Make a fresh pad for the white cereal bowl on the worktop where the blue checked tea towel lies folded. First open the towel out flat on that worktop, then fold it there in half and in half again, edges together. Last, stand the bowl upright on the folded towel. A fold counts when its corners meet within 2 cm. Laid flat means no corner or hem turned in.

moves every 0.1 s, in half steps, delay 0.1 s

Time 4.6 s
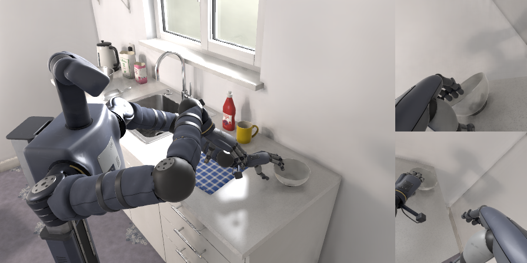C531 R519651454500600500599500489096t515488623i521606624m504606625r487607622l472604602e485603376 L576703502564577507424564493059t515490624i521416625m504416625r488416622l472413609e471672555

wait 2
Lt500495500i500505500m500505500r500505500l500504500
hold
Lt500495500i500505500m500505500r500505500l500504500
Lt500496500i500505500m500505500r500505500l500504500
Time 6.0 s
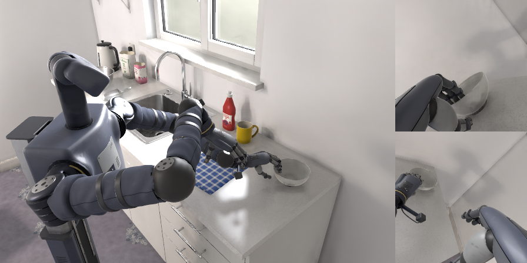C531 R519651454500600500599500489096t515488623i521606624m504606625r487607622l472604602e485603376 L576704502564577507424564493032t515478624i521432626m504431625r488431622l472426609e471672555

Lt500495500i500506500m500505500r500500499l500504500
Lt500495500i500506500m500505500r500499500l500505500
Lt500495500i500506500m500505500l500505500
L500500500t499495500i500506500m500505500l500506500
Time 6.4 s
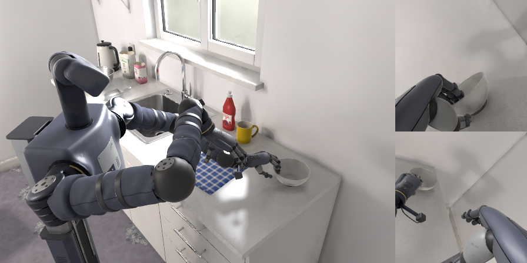C531 R519651454500600500599500489096t515488623i521606624m504606625r487607622l472604602e485603376 L576704502564577507424564493020t516473625i521439626m504437625r488432621l472431610e471672555

Lt499495500i500506500m500505500l500506500
Lt500495500i500501500m500501500l500506500
Lt500495500i500500499l500506500
Lt501494498i500506498m500503499r500502499l501510500
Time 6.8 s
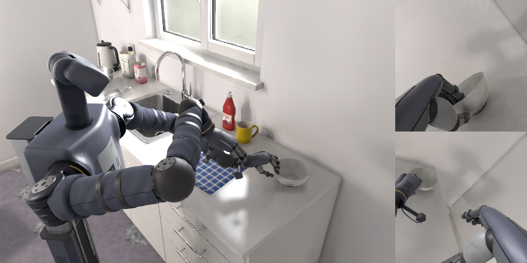C531 R519651454500600500599500489096t515488623i521606624m504606625r487607622l472604602e485603376 L576703502564577507424564493010t515468625i521443626m504442626r488431622l472437610e471672555

Lt502483493i499514495m500507497r500503499
Lt503473487i498521492m500511495r500504499l501507499
Lt504469486i498521491r500504499
Lt504472487m501510495
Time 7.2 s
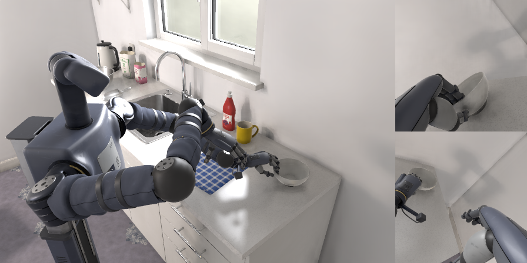C531 R519651454500600500599500489096t515488623i521606624m504606625r487607622l472604602e485603376 L576704502564577507424564493005t515464623i519444626m504443625r488434621l473447610e471672555

Li502523490r500503499
Lt503478489i498519492m501508497r500502500
Li497519491
L500498498
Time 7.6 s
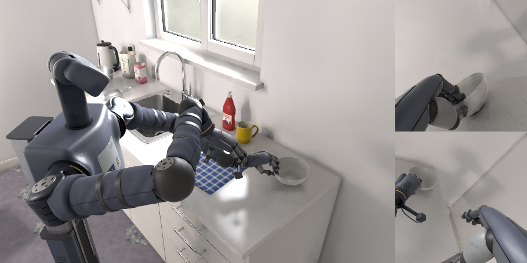C531 R519651454500600500599500489096t515488623i521606624m504606625r487607622l472604602e485603376 L576703502564577507424564492000t517457621i523446626m505445624r488437620l473449609e471672555

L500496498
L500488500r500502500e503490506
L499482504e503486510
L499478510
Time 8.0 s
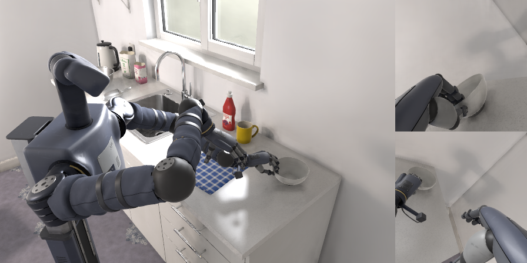C531 R519651454500600500599500489096t515488623i521606624m504606625r487607622l472604602e485603376 L576703502564577506423564492000t516457621i520446626m505446625r488438621l473449609e471671556

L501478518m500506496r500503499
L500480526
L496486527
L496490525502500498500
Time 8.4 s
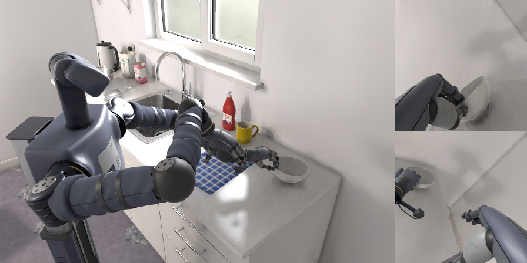C531 R519651454500600500599500489096t515488623i521606624m504606625r487607622l472604602e485603376 L576699505563577506423564492000t516457621i520446626m505445625r487438621l473449609e471668559

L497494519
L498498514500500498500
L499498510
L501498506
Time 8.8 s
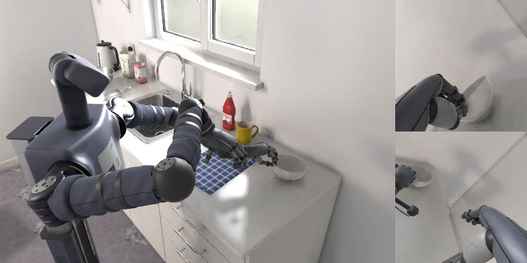C531 R519651454500600500599500489096t515488623i521606624m504606625r487607622l472604602e485603376 L575698510564577507424564493000t516456621i520446626m505445625r487440620l473449609e468667562

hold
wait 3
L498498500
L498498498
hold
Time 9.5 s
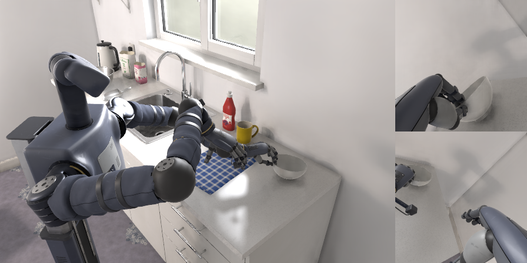C531 R519651454500600500599500489096t515488623i521606624m504606625r487607622l472604602e485603376 L576698511564577507424564493000t516456621i520446626m505445625r487440620l473449609e468667562

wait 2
L497498507
L498498516
L500498526
L499498533
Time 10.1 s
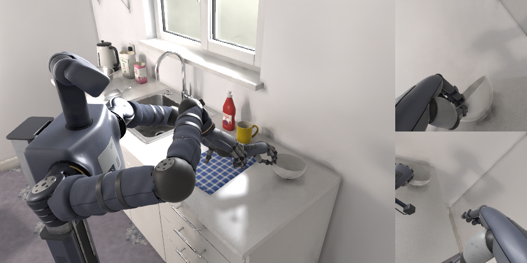C531 R519651454500600500599500489096t515488623i521606624m504606625r487607622l472604602e485603376 L576698513564576507424564493000t516456621i520446626m505444625r487440620l473449609e467666563

L500498538t502479489m500508496r501502500
L498500545e485480520
L499500547
L499498547
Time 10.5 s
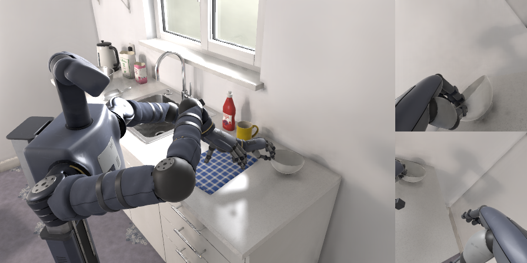C531 R519651454500600500599500489096t515488623i521606624m504606625r487607622l472604602e485603376 L575698522564576507424564493000t516456621i520446626m505444625r488440621l473449609e464663567

L498502545
L498502545
L496502543
L498500541
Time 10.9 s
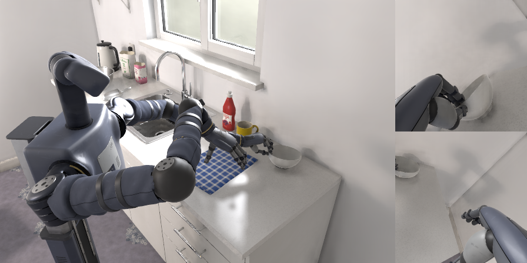C531 R519651454500600500599500489096t515488623i521606624m504606625r487607622l472604602e485603376 L575698532564576507424565493000t516456621i520446626m505444625r488440621l473449609e460660570

L498502543
L496506545
L494508545
L496510543
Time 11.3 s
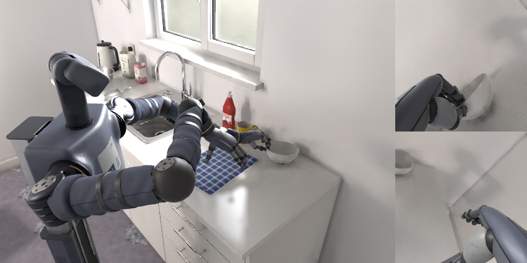C531 R519651454500600500599500489096t515488623i521606624m504606625r487607622l472604602e485603376 L574699541564576507424565493000t516456621i520446626m505444625r488440621l473449609e456658573

L497510537
L498508531
L499506520
L500504514
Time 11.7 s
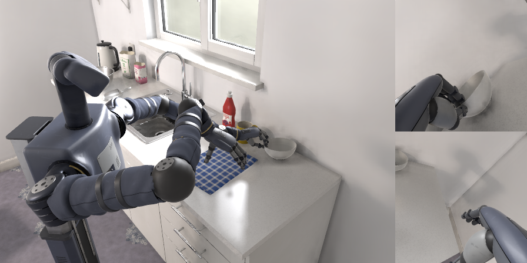C531 R519651454500600500599500489096t515488623i521606624m504606625r487607622l472604602e485603376 L574701549564576507424565493000t516456621i520447625m505444625r488440621l473449609e454657575

hold
Li500518492r500503499
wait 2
Lt501489495i500509496m500504498r500502499
Lt501500500i501500500m500501500r501500500
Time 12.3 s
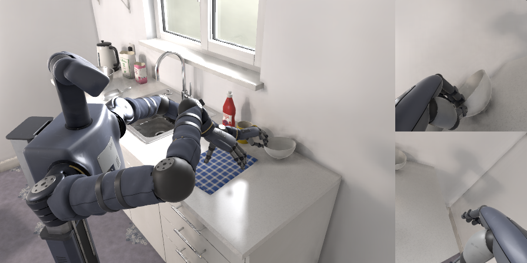C531 R519651454500600500599500489096t515488623i521606624m504606625r487607622l472604602e485603376 L574701550564576507424565493000t516457621i519446626m505444625r488440621l473449609e453657575

Lt500501500i500498500m500498500r500498500l500498500
Lt500502500i500497500m500497500r500497500l500497500
Lt500503500i499497500m500496500r500496500l500495500
Lt500509501i500490500m500493500r500495500l499489500
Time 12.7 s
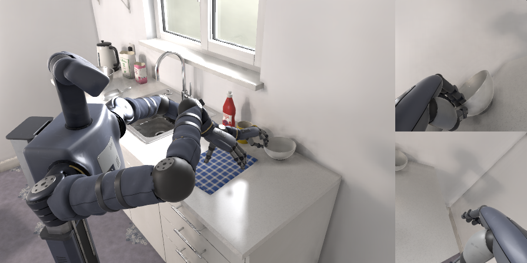C531 R519651454500600500599500489096t515488623i521606624m504606625r487607622l472604602e485603376 L574701550564576507424565493002t515459622i519444626m505441625r488436621l473446609e453657575

Lt500519502i501486500m500488500r499487500l499485501
Lm500491500r499488500
L500500500t500511502r499491500l500491500
Li501498500r500501500l500494499
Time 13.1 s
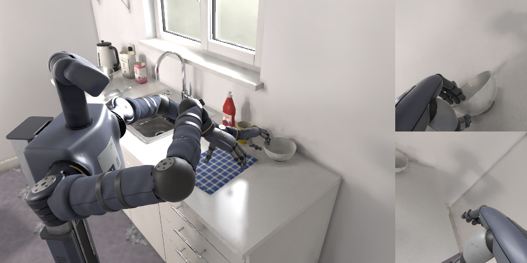C531 R519651454500600500599500489096t515488623i521606624m504606625r487607622l472604602e485603376 L574702550564576507424565493031t515476623i520431626m505430626r488423622l472432610e453657575

Lr500506500
Lt500499500l500498500
Lr500504500
hold
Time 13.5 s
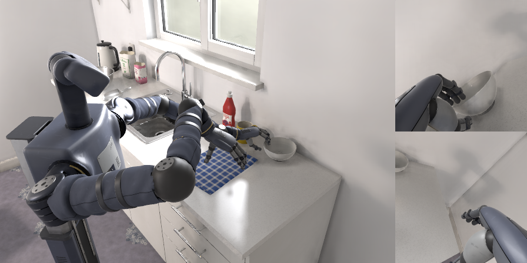C531 R519651454500600500599500489096t515488623i521606624m504606625r487607622l472604602e485603376 L574701550564576507424565493032t515477624i521430626m505430626r488428621l472427609e453657575

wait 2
L498488500t500507500i500493500m499492500r500493500l500493500
L496474499e499476508
L492456497i500494500
L485444494500500502500
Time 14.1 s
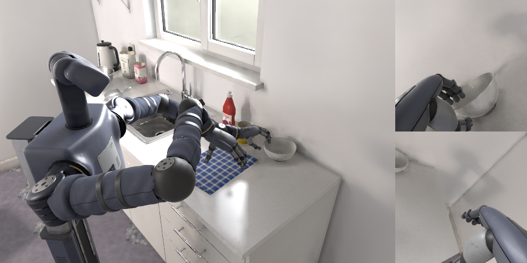C531 R519651454500600500599500489096t515488623i521606624m504606625r487607622l472604602e485603376 L573699550564576507424565493042t515482624i521425626m504424626r488424622l472422609e453655576

L473448492497492508500
L460460488496484517500
L449472481495482523500
L446480478495482523500
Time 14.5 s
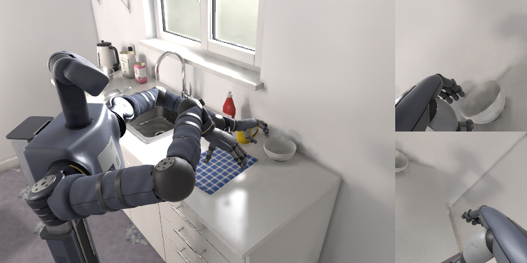C531 R519651454500600500599500489096t515488623i521606624m504606625r487607622l472604602e485603376 L567688548559580509421560487047t515484624i521423626m504422626r488422622l472420609e451647579

L463490485498488514500
L487496494
hold
hold
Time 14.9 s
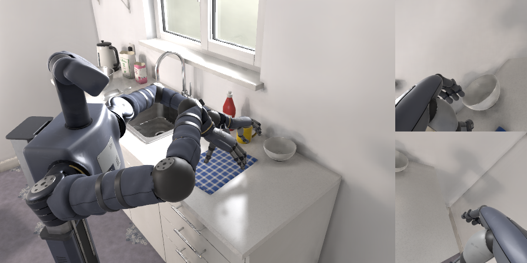C531 R519651454500600500599500489096t515488623i521606624m504606625r487607622l472604602e485603376 L559686545549586512416551478047t515484624i521423626m504422626r488422622l472420609e449644580

hold
hold
L470496490497490510500t500508500i500492500m500492500r500492500l500492500
L439494483495480521500t500516500i500483500m500484500r500484500l500488499
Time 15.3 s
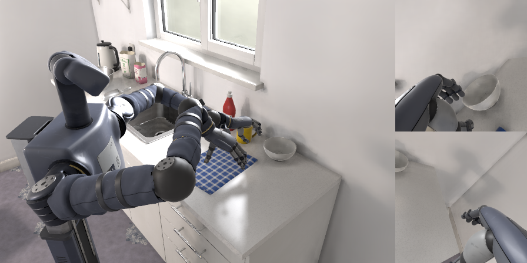C531 R519651454500600500599500489096t515488623i521606624m504606625r487607622l472604602e485603376 L559686545549586512416550478047t515484624i521423626m504422626r488422622l472420609e449644580

L428496480493478523500t500520501i500477500m500479500r500481500l500483496
L432500478491478524500t500521498i500479498m500479499r500481500l501487495
L436504477489476522500t500514498l500490495
L438510477487476522500r500493500l499493496
